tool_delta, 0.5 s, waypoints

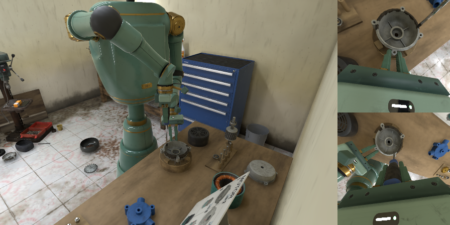R -7 434 763, 3 99 -12, -4 -12 -99, 29. L 33 592 830, 8 77 -64, -99 0 -13, 15. Base. Camera 676, 1 47 88, 100 -1 0

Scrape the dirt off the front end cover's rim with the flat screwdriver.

R486504514498499472490 L500500500500500500485
